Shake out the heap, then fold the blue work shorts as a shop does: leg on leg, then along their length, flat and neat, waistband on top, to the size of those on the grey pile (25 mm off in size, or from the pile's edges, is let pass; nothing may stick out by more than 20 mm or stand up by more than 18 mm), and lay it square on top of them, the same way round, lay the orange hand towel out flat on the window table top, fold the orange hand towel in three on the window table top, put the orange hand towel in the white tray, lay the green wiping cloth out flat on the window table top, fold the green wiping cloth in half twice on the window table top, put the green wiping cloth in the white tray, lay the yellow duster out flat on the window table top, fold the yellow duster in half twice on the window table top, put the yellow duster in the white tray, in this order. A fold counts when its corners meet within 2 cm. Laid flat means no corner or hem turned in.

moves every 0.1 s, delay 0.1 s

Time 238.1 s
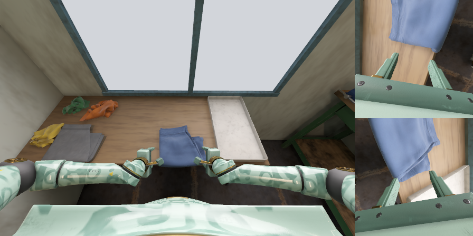C551 R536663317480577561499437578066e609590267 L472664316515576564501564423065e399590271 E500552

R493536488516499499504 L516535486516497501504
R493537489516499499500 L516537485515497502500e540529479
R493536488515499499500 L515536486515498502500
R494528491512499499500 L512528489513498501500
R496519494509500500500 L508520491509498501500
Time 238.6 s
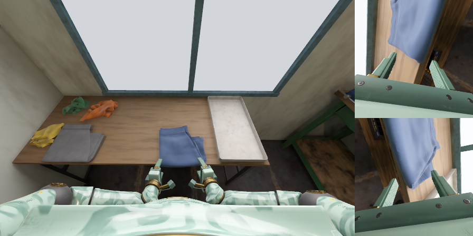C551 R532682311480556580497418557073e596604256 L481682309511555583503583444073e419606259 E500552

R498510497 L504511495
R500504498501500499505 L501504499501500501505
hold
hold
R500500501500500500497 L500500500500500500497
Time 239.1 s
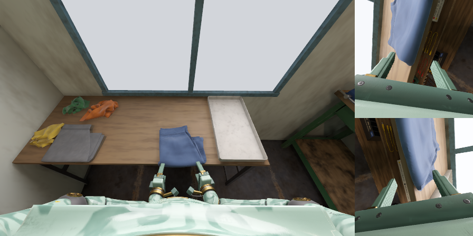C551 R531687309480549584497413550078e589607253 L483688307509548587503588452078e427610255 E500552

hold
hold
hold
R499505503505501500497 L500504506505499501500
R497509506510502500495 L500507512509498502500
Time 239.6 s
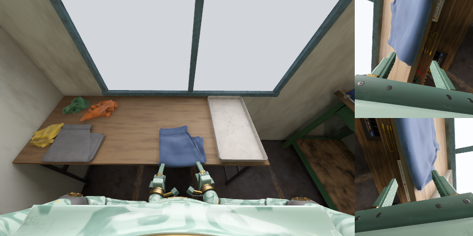C551 R531688309480549584497413550075e589607253 L483688307509548587503588452075e427610255 E500552

R497509509510502499500 L501506516509498502500
R497506511507502499500 L501504518507498501500
R498501513 L500501517504499500500
R499498514 L499498515501500500503
R500498512500500500500 L498494512
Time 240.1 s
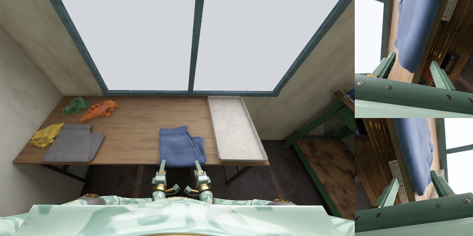C551 R530691315482537591497407538070e577611253 L483691315505536593502593464075e439611255 E500552

R500499508 L498491509500500500492
R500499504 L499488505
L500486504500500500496
L500490507
L501497510500500500496e503497508
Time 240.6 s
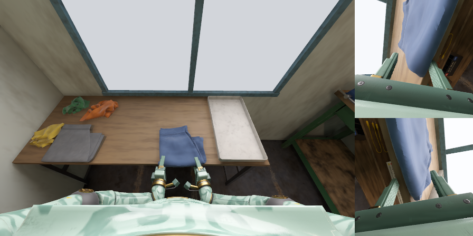C551 R530690319482537591497407538070e577610255 L483686319505536593502593464066e434610258 E500552

L501501512
L500501512500500500491
L500502509
L500503506500500500486
L501505502
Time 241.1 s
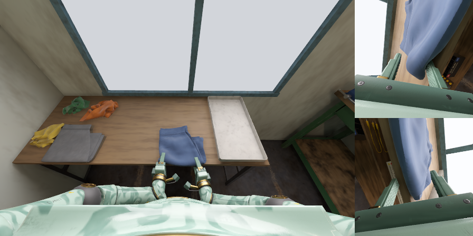C551 R530691319482537591497407538070e576610255 L483686325505536593502593464053e436609261 E500552

L500506498500500500490
L500507496500500500490
L499507496500500500490
L500506497500500500490
L500505498500500500490
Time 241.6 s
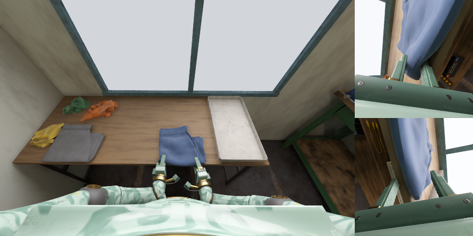C551 R530691319482537591497407538070e576610255 L483689325505536593502593464025e440609260 E500552

L500504499
hold
L500500499
hold
hold
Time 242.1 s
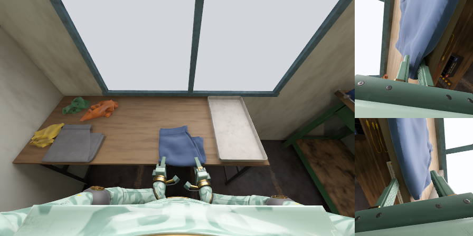C551 R530691319482537591497407538070e576610255 L483691324505536593502593464017e442610259 E500552

hold
L500499500500500500493
hold
hold
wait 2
L500500500500500500490
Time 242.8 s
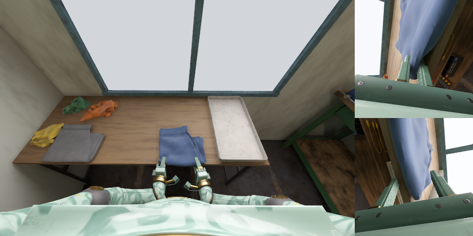C551 R530691319482537591497407538070e576610255 L483691324505536593502593464015e442610259 E500552

hold
L500500500500500500497
hold
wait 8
R499494500500500500503
R499488500500500500495
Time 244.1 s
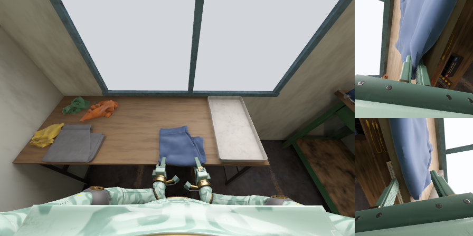C551 R529691319482538591497407538070e576610255 L483691324506536593502593464009e442610259 E500552

R500486501
R501487504500500500496
R500492509
R500497512501500500497e498498510
R500500513
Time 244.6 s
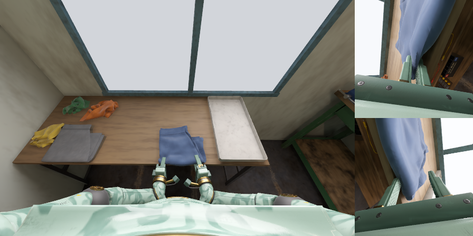C551 R529685321483538591497407538058e582609256 L483691324505536593502593464009e442610260 E500552

R501501514500500500493
R500503511
R500504509500500500488
R500505504
R500506500500500500487
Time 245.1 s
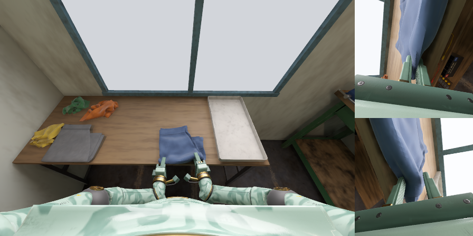C551 R529686327482537591497407537039e579608260 L483691324505536593502593464009e442610260 E500552

R500507498
R500506498500500500490
R500505498
R500505498
hold
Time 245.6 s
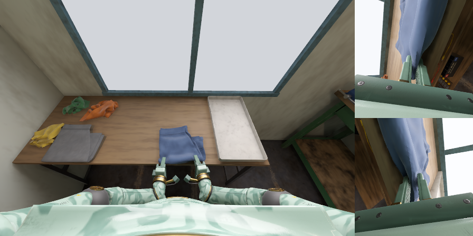C551 R530690326482537591497407537016e575609259 L483691324505536593502593464009e442610260 E500552

hold
hold
hold
hold
R500500501
hold
hold
hold
R500500500500500500494
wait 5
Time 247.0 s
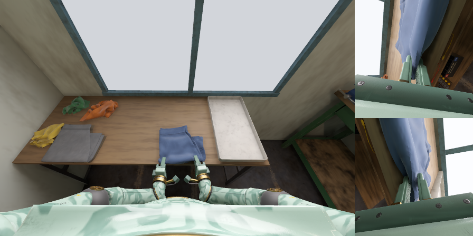C551 R530690326482537591497407537016e574609259 L483691324505536593502593464009e442610259 E500552

hold
hold
R500500500500500500497
R500500500500500500497
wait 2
R500499501500500500495
R500499501500500500495
R501500500500501500495
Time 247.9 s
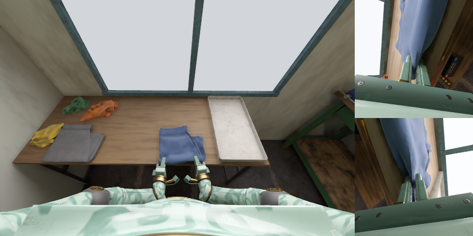C551 R529690326482537591497407537009e574609259 L483691324505536593502593464009e442610260 E500552

R501500500500501500495
R500500500500500500500
hold
hold
hold
R500494503498500500500 L500494502499500500500
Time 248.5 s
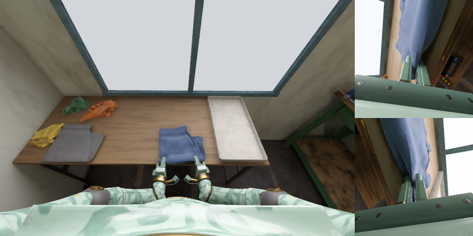C551 R530690326482537591497407538009e574609259 L483691324505536593502593464009e442610260 E500552

R500487506496500500500 L500487504496500500500
R499480510494499500500 L498479508494501499500
R499475513492499500500 L498474511492501499500e465488518
R498470515491499500500 L499471514492501499500
R498469516491499500500e524484517 L500471515492501499500
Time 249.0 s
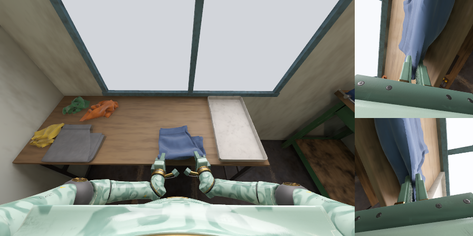C551 R529681331482547586497412547009e585606262 L482681328507546589502589454009e429607264 E500552

R497471515491499500500 L499472516491500499500
R497473515491500500500 L499473516491500500500
R498474516491500500500 L499473517491500500500
R498473516491500500500 L498473517491500499500
R497472515491500500500e508481522 L497473516491500499500e486481519
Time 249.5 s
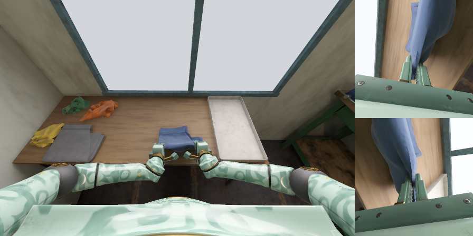C551 R528666339482561577496421561008e594598271 L482667336507560580503580440009e418599273 E500552

R496472515491500499500 L496472516491500499500
R497473515491500499500 L497471516491500500500
R498473514491501500500 L498472515491501500500
R498472515491501500500 L499472515492501500495
R498471515491501500500 L499472516492501500500
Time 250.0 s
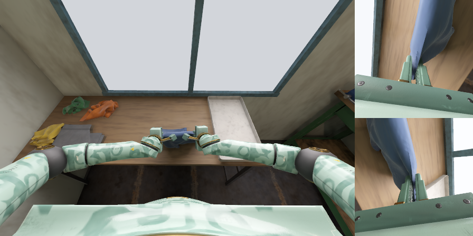C551 R526652347482573566496432573008e597588282 L480652344509572569503569428009e412589282 E500552

R499470515492502500500 L499472517492501500500
R500470514492502499500 L498472517492501499500e496477518
R499470513492501499500 L497470516492501500500
R498470513492501500500 L497468515492502500500
R498471512492502500500 L497468514492502500500
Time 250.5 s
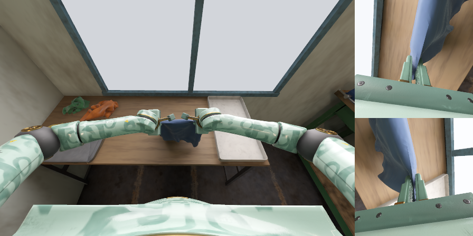C551 R526636354484582555497444583008e597579291 L479637353510581557502558418008e410578291 E500552

R498472510492503500500e494479516 L497469513492502500500
R498474506494505500500 L498473512494504500500
R498476502496507500500 L499476512496507500500
R497479498497509500500 L500479512497509500500
R497480495498511500500 L500480513498510500500
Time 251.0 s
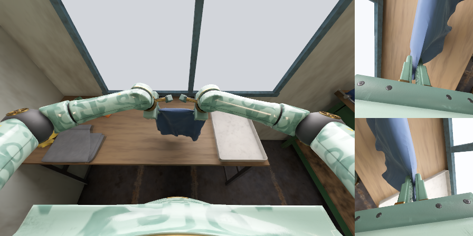C551 R525622358488588547505453588008e594570298 L478623360515587547494548413008e409567297 E500552

R497480495499511500500 L500481513499511500500
R496480495499511500500 L501481512499511500500
R496481495498511500500 L500481513499511500500
R497481495498512500500 L500480514499512500500
R497481496499512500500 L501480514499512500500
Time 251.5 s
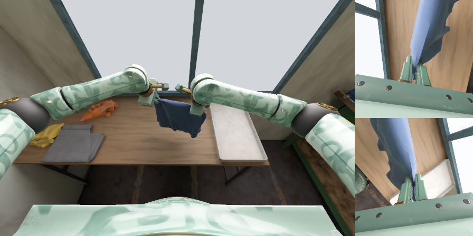C551 R523612355498589546523456587008e590566302 L478613368524588541476546414008e409561300 E500552

R497481496499512500500 L502480513499511500500
R496481496499511500500 L501480512500511501500
R496482496499511500500 L500480512500511501500
R496485497499509500500 L499484510499509500500
R497488497499507500500 L500488507499506500500
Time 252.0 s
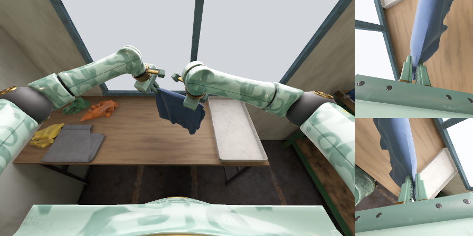C551 R520602353506590544541457581008e584560306 L479603375531589533459544420008e413555303 E500552

R499493498 L501494503500503500500
hold
hold
hold
hold
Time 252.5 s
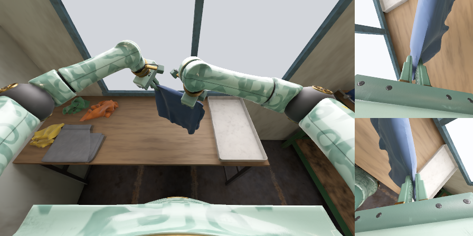C551 R520600353508590543544458579008e582557308 L479601376532589532456544422008e414554305 E500552

hold
L499498500
R500499498
hold
L499499499
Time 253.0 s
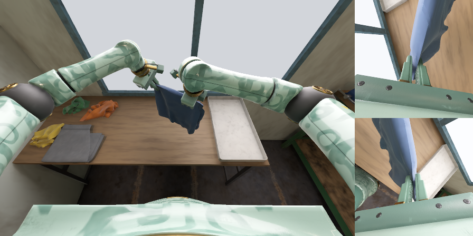C551 R520600353508590543544458579008e582557307 L479601376532589532456544422008e414554305 E500552

hold
hold
hold
hold
hold
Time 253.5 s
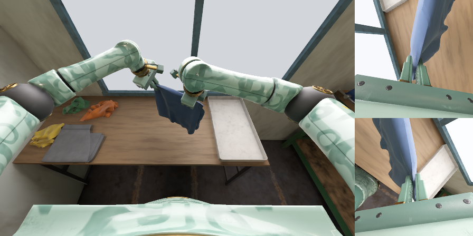C551 R520600353508590543544458579008e582557307 L479601376532589532456544422008e414554304 E500552

hold
hold
hold
hold
hold
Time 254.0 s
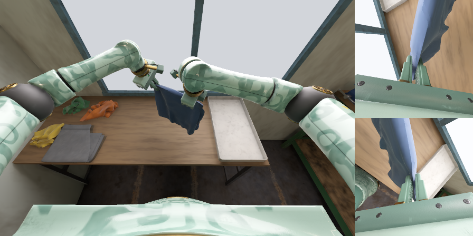C551 R520600353508590543544458579008e582557307 L479601376532589532456544422008e414554304 E500552

hold
hold
hold
hold
hold
hold
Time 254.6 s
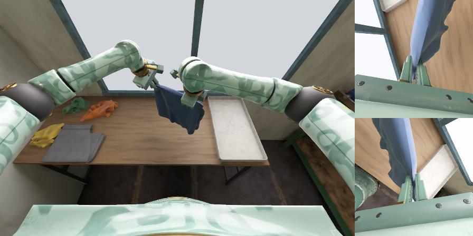C551 R520600353508590543544458579008e582557307 L479601376532589532456544422008e414554304 E500552

hold
hold
B501501501
B503504504
B505506506
B507508508
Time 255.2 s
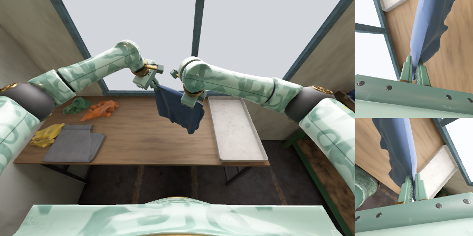C551 R520600353508590543544458579008e582557308 L478601376532589532456544422008e413554305 E500552

B509511511
B512513514
B514515516
B515517518
B517520519
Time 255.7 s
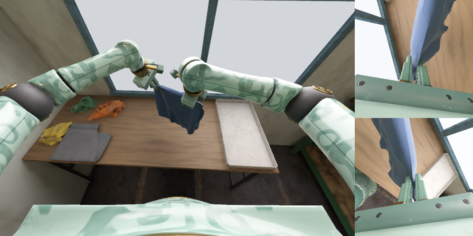C551 R520600353508590543544458579008e582557308 L478601376532589532456544422008e414554305 E500552

B519522521
B520523524
B522524525
B523526526
B524528528
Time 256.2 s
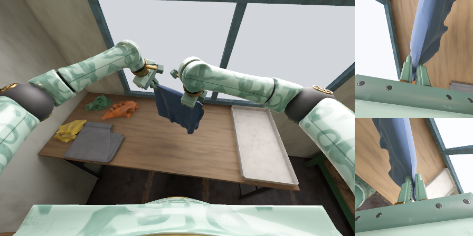C551 R520600353508590543544458579008e582557308 L479601376532589532456544422008e414554305 E500552

B525529529
B525529530
B525530530
B526530530
B527530530
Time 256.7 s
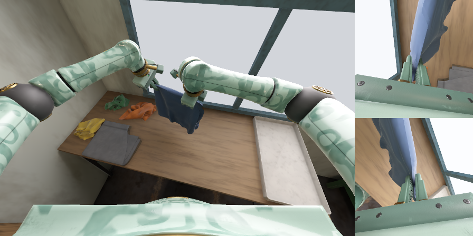C551 R520600353508590543544458579008e582557307 L479601376532589532456544422008e414554304 E500552

B526530531
B526530531
B526530530
B525529529
B524528528
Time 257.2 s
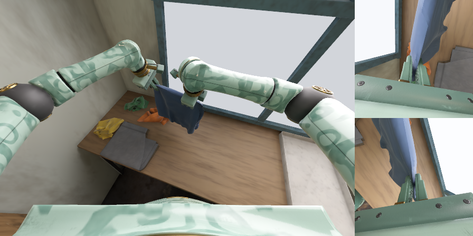C551 R520600353508590543544458579008e582557307 L479601376532589532456544422008e414554304 E500552

B524527527
L500499499 B522526526
B521525525
B520523523
B518520521
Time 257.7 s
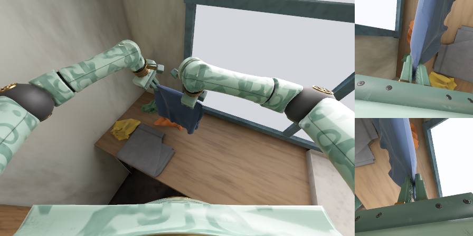C551 R520600353508590543544458579008e582557307 L479601376532589532455544422008e414554304 E500552

B517519519
B515517517
B513514515
B511512513
B509510510
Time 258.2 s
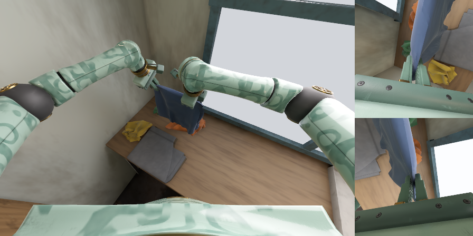C551 R520600353508590543544458579008e583557307 L479601376532589532455544422008e414554304 E500552

B507508508
B504505506
B502503503
hold
hold
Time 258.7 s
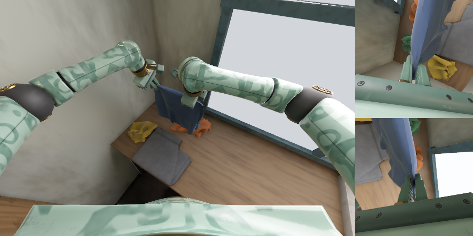C551 R520600353508590543544458579008e583557307 L479601376532589532455544422008e414554304 E500552

hold
hold
hold
L500499499
hold
